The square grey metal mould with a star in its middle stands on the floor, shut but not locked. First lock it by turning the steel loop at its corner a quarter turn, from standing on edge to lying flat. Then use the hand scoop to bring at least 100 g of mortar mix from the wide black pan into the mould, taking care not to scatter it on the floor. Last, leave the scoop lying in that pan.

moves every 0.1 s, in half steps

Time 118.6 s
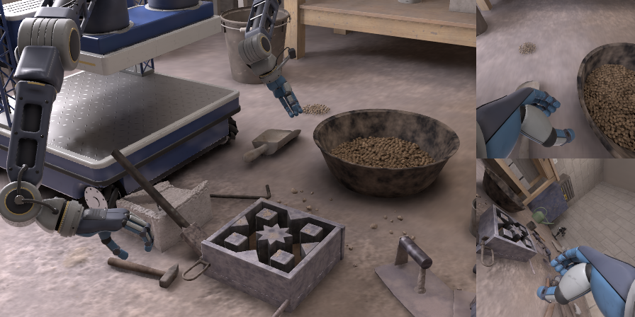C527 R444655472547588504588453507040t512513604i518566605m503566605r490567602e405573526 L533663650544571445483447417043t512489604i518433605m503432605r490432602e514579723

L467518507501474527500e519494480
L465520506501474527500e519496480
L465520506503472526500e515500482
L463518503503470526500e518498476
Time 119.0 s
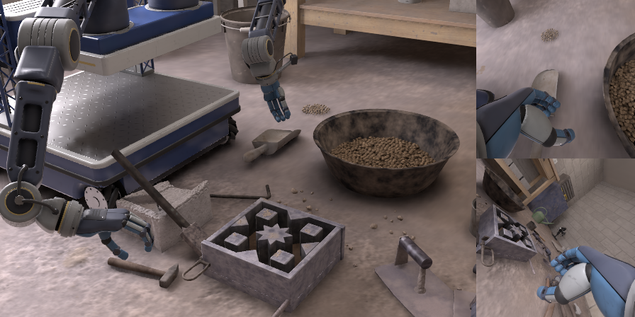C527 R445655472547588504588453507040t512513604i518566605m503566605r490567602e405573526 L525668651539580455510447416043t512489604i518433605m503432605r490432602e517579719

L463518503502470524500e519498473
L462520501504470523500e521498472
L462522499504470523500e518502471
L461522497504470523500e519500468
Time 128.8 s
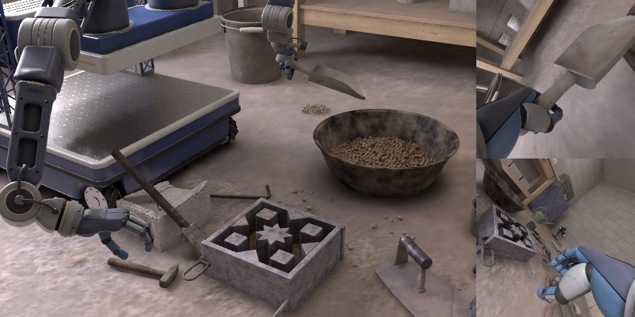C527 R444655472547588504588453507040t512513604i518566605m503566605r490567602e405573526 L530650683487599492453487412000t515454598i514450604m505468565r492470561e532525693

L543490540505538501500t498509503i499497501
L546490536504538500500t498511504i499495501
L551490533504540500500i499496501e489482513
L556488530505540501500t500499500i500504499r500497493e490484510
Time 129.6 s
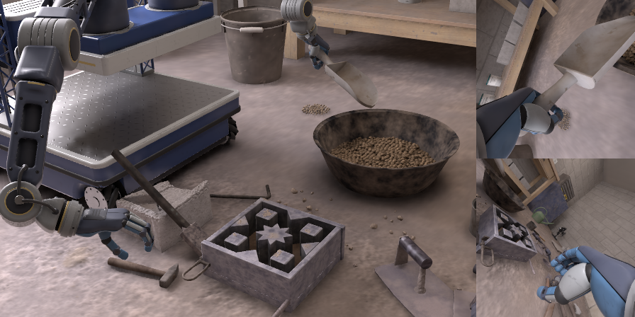C527 R445655472547588504588453507040t512513604i518566605m503566605r490567602e405573526 L554646696482598509413489452000t514455599i513451603m506469564r492471560e529518693

L576486507505540501500t500496498i502508498
L577488502504540502500t499505501i500499501
L576488496504536502500t499511503i499493502
L572488489506534503500t499509503i499494502m500498494
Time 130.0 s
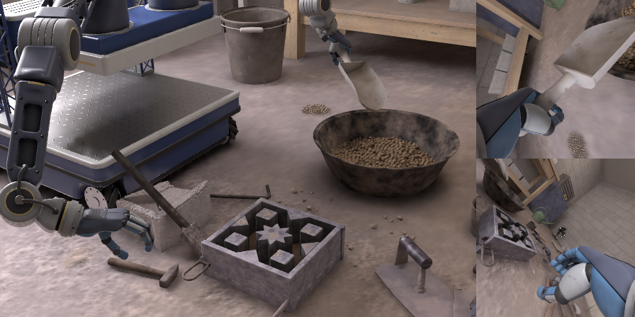C527 R445655472547588504588453507040t512513604i518566605m503566605r490567602e405573526 L570644697484597519403488478000t514460600i514447604m506469564r492471560e530517688

L564486484511530503500t500501501i500502500
L554486481515524503500t502484493i503518493m500497495e512504440
L543484475520518502500t504473485i505529485e512506420
L533484469525514504500i504524487m500498494e509510396
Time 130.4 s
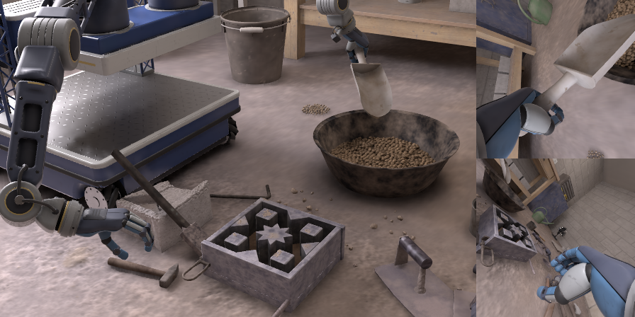C527 R445655472547588504588453507040t512513604i518566605m503566605r490567602e405573526 L582642693485593533401486495000t514457599i515451603m506469564r492471560e533519674

L523486464530510504500t502488493i502515493e502518367
L512488461532506504500t501497498i502507498
L507490459534502503500t500505501i500499501
L507490459532500500500t499511504i497492503e470554351
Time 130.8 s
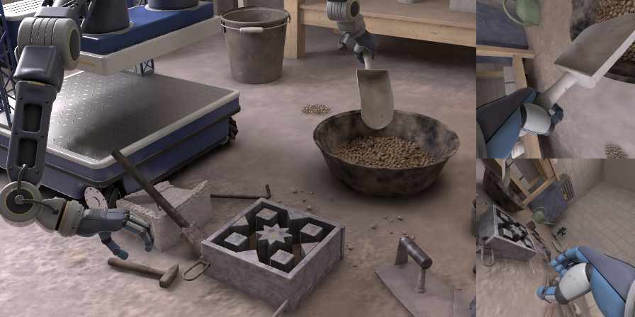C527 R445655472547588504588453507040t512513604i518566605m503566605r490567602e405573526 L586640686484582555401483496000t514457599i516450604m506469564r492471560e532525642

L507494459530500499500t499509503m500498494e474540406
L504498463526500501500t499503501i499499500m500497495e486526455
L500502468523500503500t501487495i502516494e493522476
L500498479514500501500t503475487i504528486r499497494
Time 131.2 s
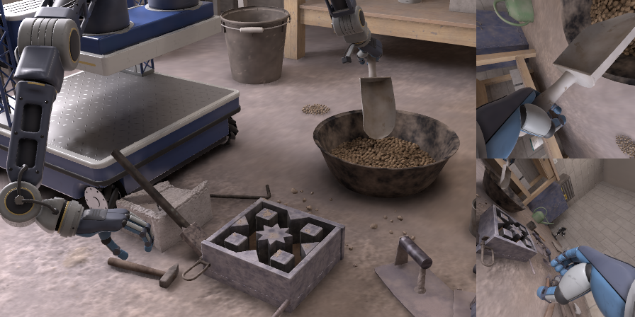C527 R444655472547588504588453507040t512513604i518566605m503566605r490567602e405573526 L587639679484569571402484493000t513462600i514448604m506469564r492471560e528532628

Lt504476486i505525486m500498494
Lt502486492i502516492
L500498500498500501500t501495497i501508497
Lt500503501i501500501
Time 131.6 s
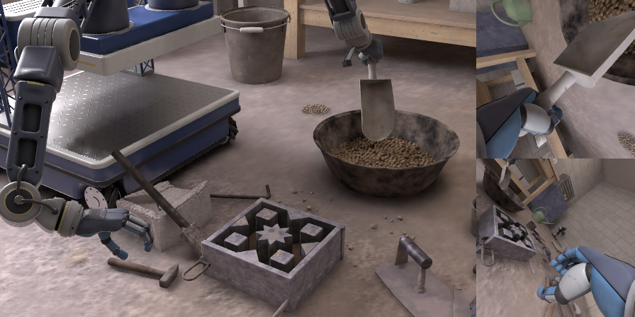C527 R444655472547588504588453507040t512513604i518566605m503566605r490567602e405573526 L587639677483567573402483493000t513456598i514451603m506469564r492471560e528533627

Lt500511503i500492503
hold
Lt500503501i500499500
Lt501486495i502516494m499497496
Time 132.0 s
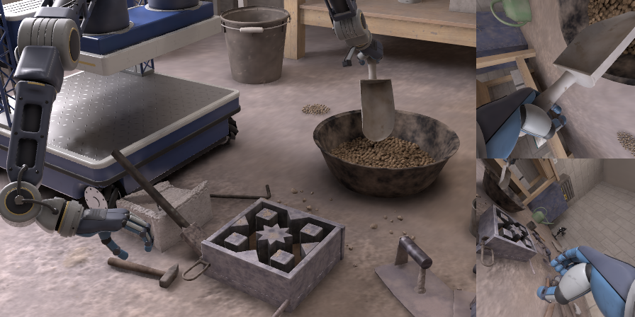C527 R444655472547588504588453507040t512513604i518566605m503566605r490567602e405573526 L587639677483567573402483493000t513465601i514444606m506469563r492471560e528533628

Lt503474486i504528486m499497495
Lt503476487i504524487m500498494
Lt502486492i502517492
Lt502494497i502509497
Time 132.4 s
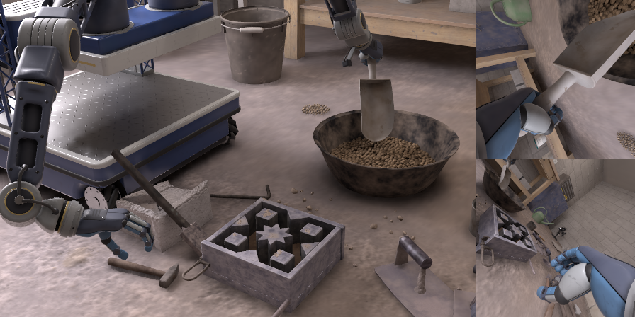C527 R445655472547588504588453507040t512513604i518566605m503566605r490567602e405573526 L587639677483567573402483493000t513456598i515451603m506469563r492471560e528533628

Lt501502500i500501500
Lt499510503i497492502
Lt499510503i498492502
Lt500507503i499495502m500497495
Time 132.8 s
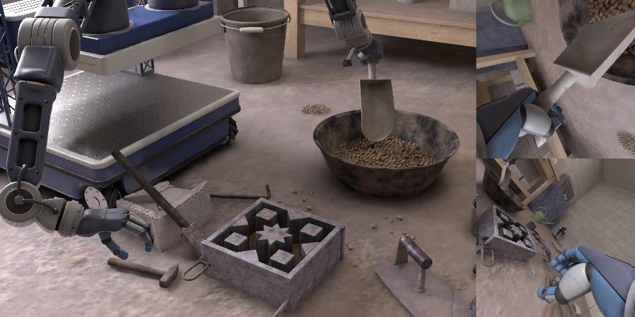C527 R445655472547588504588453507040t512513604i518566605m503566605r490567602e405573526 L587639677483567573402483493000t513461600i514446605m506469563r492471560e528533628

Lt501490496i501512496m500497496
Lt503476488i503526488
Lt504474485i505528485m500498495
Lt503483491i503518491m500498494
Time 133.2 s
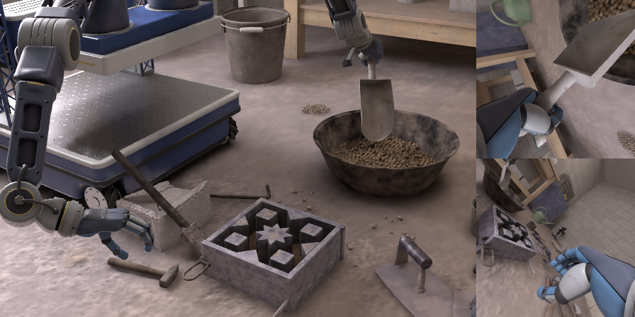C527 R445655472547588504588453507040t512513604i518566605m503566605r490567602e405573526 L587639677483567573402483493000t513456598i515452603m506469564r492471560e528533628

Lt502493496i501510496
Lt501500500i501502500
Lt500508502i500494502
Lt499510503i499492503
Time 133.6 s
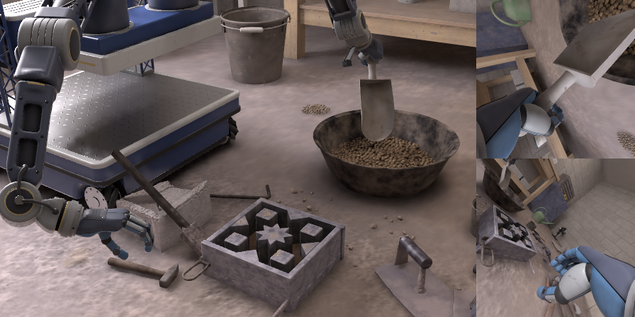C527 R445655472547588504588453507040t512513604i518566605m503566605r490567602e405573526 L587639677483567573402483493000t513460600i514447605m506469563r492471560e528533628

Lt500508503
Lt502492496i502511496m499497496
Lt503477488i504526488
Lt504474485i505528485m500498495
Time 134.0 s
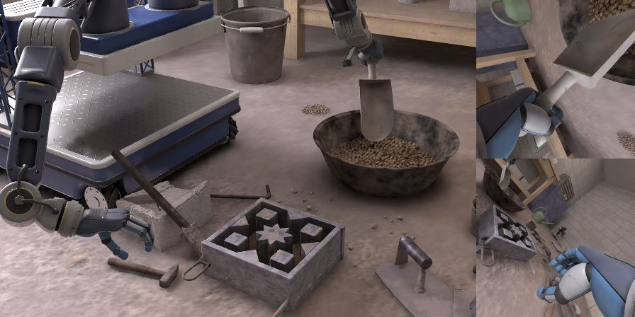C527 R445655472547588504588453507040t512513604i518566605m503566605r490567602e405573526 L587639677483567573402483493000t513457598i514452603m505469564r492471560e528533628

Lt502484492i503517492m500498494
Lt501494497i502509497
Lt500502500i501501500
Lt500509503i500493503
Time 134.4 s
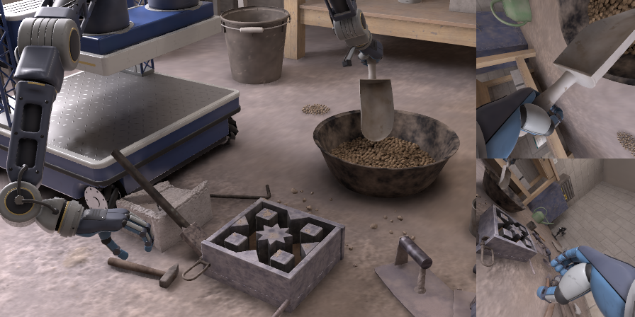C527 R445655472547588504588453507040t512513604i518566605m503566605r490567602e405573526 L587639677483567573402483493000t513458599i514450604m506469563r492471560e528533628

Lt499510503i499492502m500498494
Lt499507503m500497495
Lt501491497i502512496m500497496
Lt503477489i504526489
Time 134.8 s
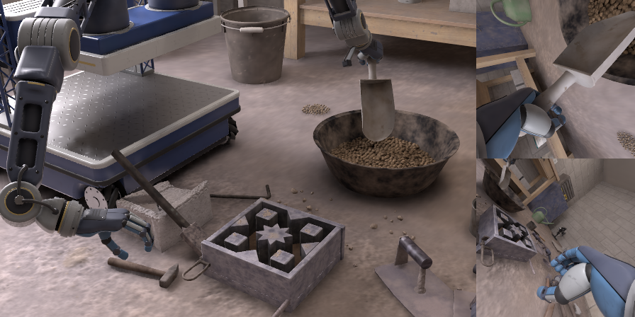C527 R445655472547588504588453507040t512513604i518566605m503566605r490567602e405573526 L587639678483567573402483493000t513460600i514450604m506469564r492471560e528533628

Lt504474485i505528485m500498495
Lt503484491i503517491m500498494
Lt502493496i503509496
Lt501501500i501501500
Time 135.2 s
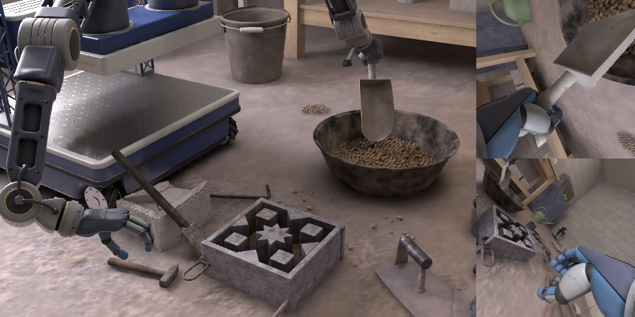C527 R445655472547588504588453507040t512513604i518566605m503566605r490567602e405573526 L587639677483567573402483493000t514456598i515450603m506469563r492471560e528533628

Lt500509503i500493503
Lt499510503i498492503
Lt499507503i499495502
Lt501491496i502512495m500497496
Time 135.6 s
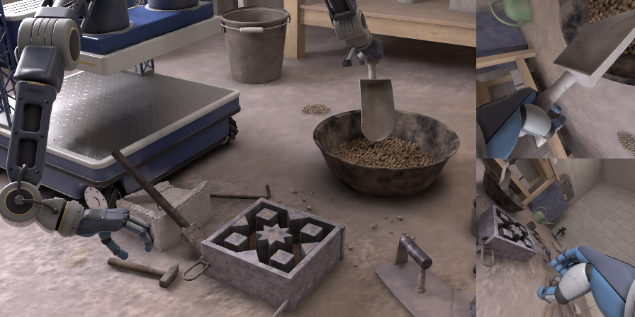C527 R445655472547588504588453507040t512513604i518566605m503566605r490567602e405573526 L587639677483567573402483493000t513465601i513443606m506470563r492471559e528533628

Lt503477488i504526487
Lt504474485i504528485m500497495
Lt502483491i503517491m500498494
Lt501493496i502510496
Lt500501500i501502500
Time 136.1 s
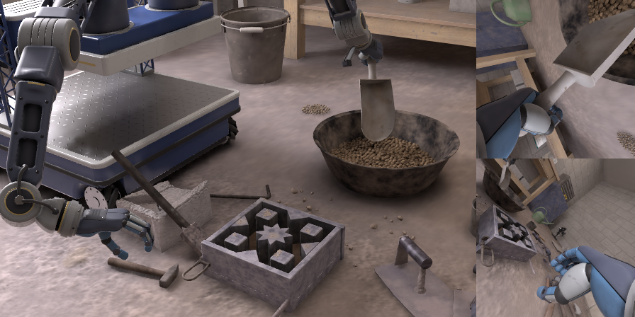C527 R445655472547588504588453507040t512513604i518566605m503566605r490567602e405573526 L587639677483567573402483493000t513456598i514451603m506469563r492471560e528533628

Lt500509503i500494503
Lt499510503i499492503
Lr500497494
Lt501492497i502510496m499497496
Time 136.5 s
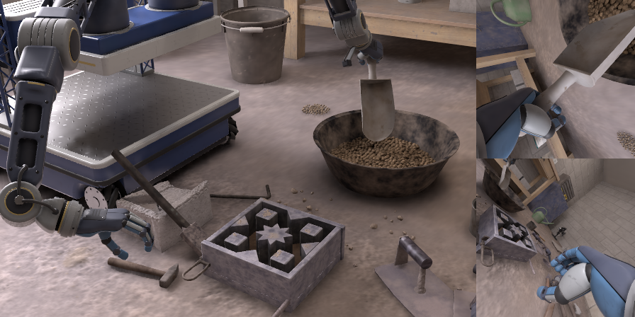C527 R445655472547588504588453507040t512513604i518566605m503566605r490567602e405573526 L587639677483567573402483493000t513465601i513443606m506470563r492471559e528533628

Lt504478490i504525489
Lt504473485i505528485m500497495
Lt502483490i503518491m500498494
Lt501493496i502510496
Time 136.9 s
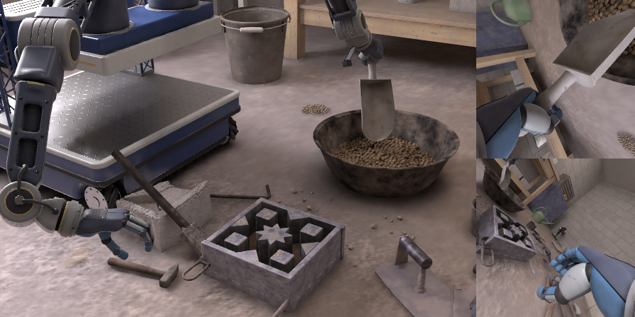C527 R445655472547588504588453507040t512513604i518566605m503566605r490567602e405573526 L587639677483567573402483493000t514456598i514451603m506469563r492471559e528533628

Lt500501500i501502500
Lt499509503i500494503
Lt499511503i499492503
Lt499508503m500497495
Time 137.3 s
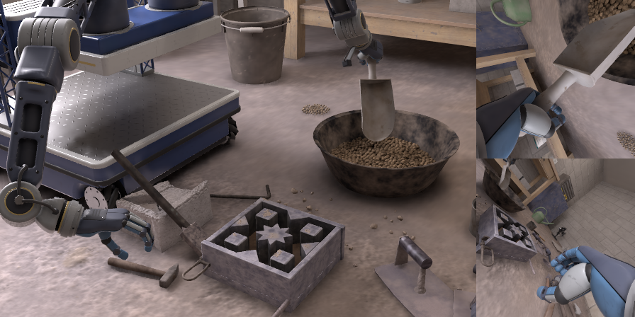C527 R445655472547588504588453507040t512513604i518566605m503566605r490567602e405573526 L587639677483567573402483493000t513464601i513443606m506470563r492471559e528533628

Lt501493497i501510496m500497496r500497494
Lt503478489i503525488
Lt504473485i505528485m500497495
Lt502484491i499517491m500498494
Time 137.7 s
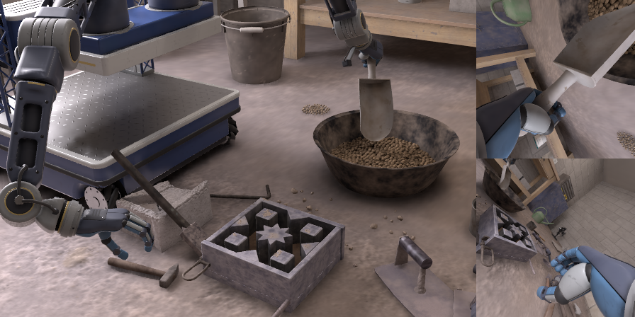C527 R445655472547588504588453507040t512513604i518566605m503566605r490567602e405573526 L587639677483567573402483493000t512453596i518458600m506469563r492471559e528533628

Lt502496498i496501500
Lt502503502i498494504
Lt502510504i498487506
Lt502511504i498486505
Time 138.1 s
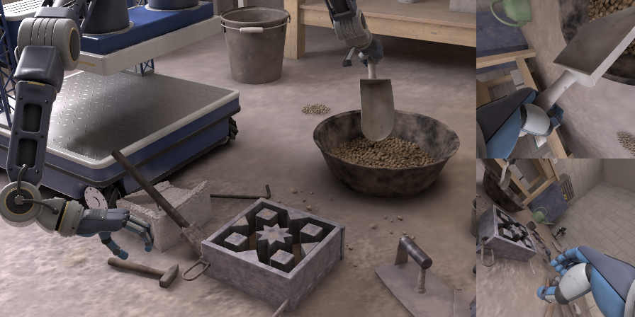C527 R445655472547588504588453507040t512513604i518566605m503566605r490567602e405573526 L587639677483567573402483493000t511458599i516451604m505470563r492471559e528533628

Lt501509503m500497495
Lt500499500i500503499m500496496r499497493
Lt502484493i502519492m500496497
Lt504473485i504530485m500497496
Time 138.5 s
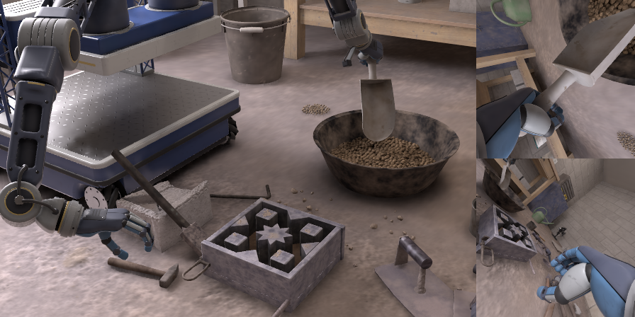C527 R445655472547588504588453507040t512513604i518566605m503566605r490567602e405573526 L587639678483567573402483493000t512458599i516452603m506469563r492471559e528533628

Lt504477487m500498495
Lt503488494i502514494m500498494
Lt503496498i502505498
Lt502504501i499496502
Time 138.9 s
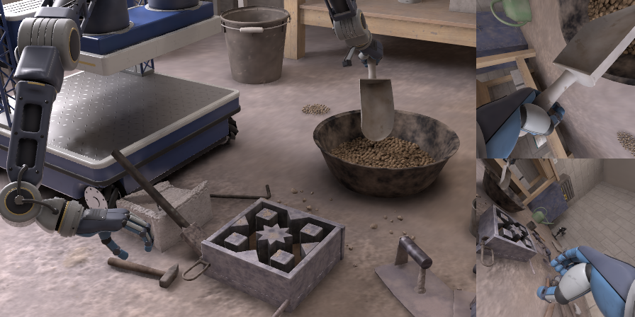C527 R445655472547588504588453507040t512513604i518566605m503566605r490567602e405573526 L587639677483567573402483493000t512457599i518453603m506470563r492471559e528533628

Lt500510503i495489503
hold
Lt500504502i499497501m500497496
Lt502488495i502514495m500496497
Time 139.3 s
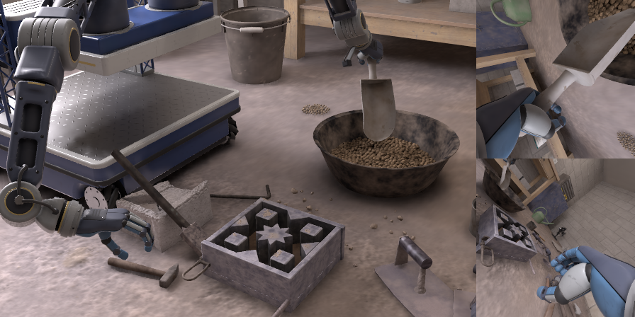C527 R445655472547588504588453507040t512513604i518566605m503566605r490567602e405573526 L587639677483567573402483493000t512465601i514444605m506470563r492471559e528533628

Lt504475488i504527488
Lt504475486i504526486m499497495
Lt503485492i503517492m500498494
Lt502494497i503509497
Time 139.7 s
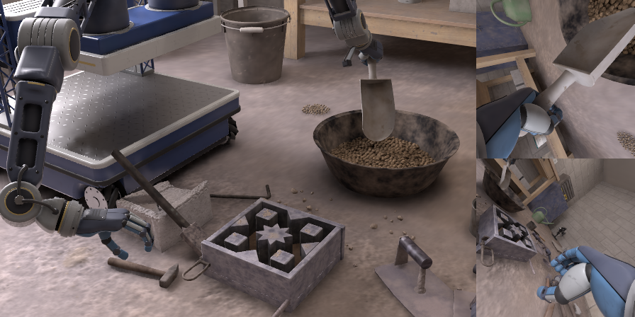C527 R445655472547588504588453507040t512513604i518566605m503566605r490567602e405573526 L587639678483567573402483493000t512456598i513451603m506469563r492471559e528533628

Lt501502500i501501500
Lt500510503i500492503
hold
Lt500505502i500496501m499497496
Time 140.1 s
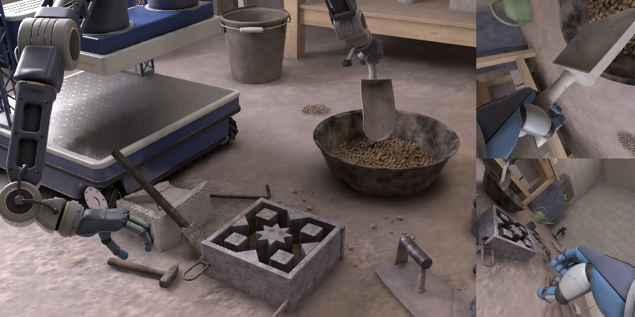C527 R445655472547588504588453507040t512513604i518566605m503566605r490567602e405573526 L587639677483567573402483493000t513465601i514443606m506470562r492472559e528533628

Lt501488496i502514495m499496497
Lt503476487i504527487
Lt504475486i504526486m500497495
Lt503484490i503517491m500498494
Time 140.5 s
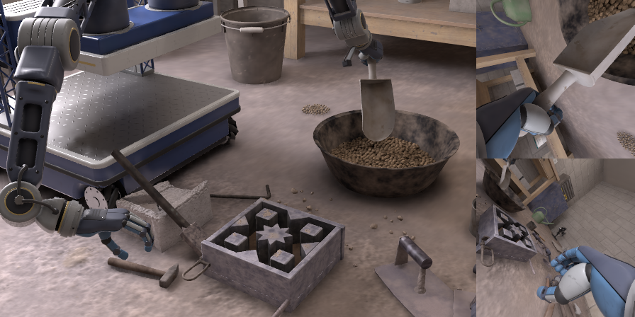C527 R445655472547588504588453507040t512513604i518566605m503566605r490567602e405573526 L587639678483567573402483493000t512456598i514451603m506469563r492471559e528533628

Lt502493496i502509496
Lt501501500i501501500
Lt500509503i500493503
Lt500510503i500492503
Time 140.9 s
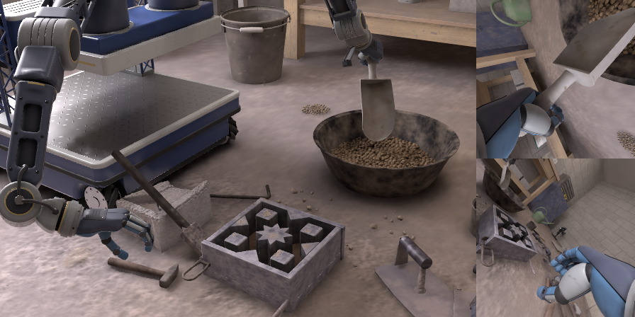C527 R445655472547588504588453507040t512513604i518566605m503566605r490567602e405573526 L587639678483567573402483493000t513461600i514447605m506470562r492471559e528533628

Lt500507503i500494502m500497496
Lt502490496i502512495m500496497
Lt504476488i504526488
Lt504474485i504528485m500497495
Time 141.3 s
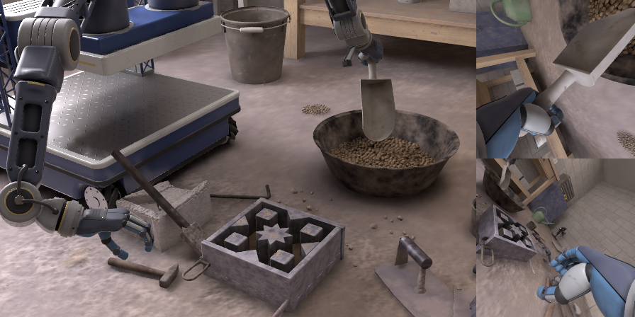C527 R445655472547588504588453507040t512513604i518566605m503566605r490567602e405573526 L587639677483567573402483493000t514457599i513451603m506469563r492471559e528533628

Lt502484491i504517492m500498494
Lt501493496i503510496
Lt500501500i501502500
Lt499509503i500493503
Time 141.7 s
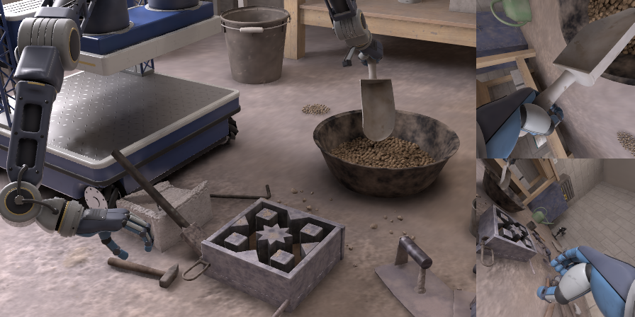C527 R445655472547588504588453507040t512513604i518566605m503566605r490567602e405573526 L587639678483567573402483493000t514458599i514450604m506470562r492471559e528533628

Lt499510503i499492503
Lm500497496
Lt501491496i502512495m500496497
Lt503477489i504526488
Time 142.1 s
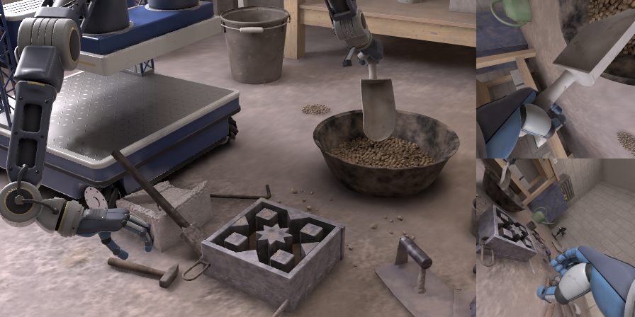C527 R445655472547588504588453507040t512513604i518566605m503566605r490567602e405573526 L587639678483567573402483493000t514460600i514450604m506469563r492471559e528533628

Lt504474485i505528485m500497495
Lt503484491i504517492m500498494
Lt501494497i502509497
Lt500502500i501501500
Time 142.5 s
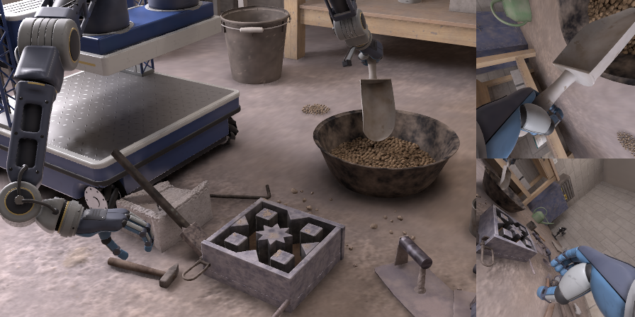C527 R445655472547588504588453507040t512513604i518566605m503566605r490567602e405573526 L587639677483567573402483493000t514456598i513450603m506470562r492471559e528533628

Lt499510503i500493503
Lt499510503i500492503
L501506497499500498500t499506502i499496501m500497496
L500518493498504497500t501489496i502513495m499496497
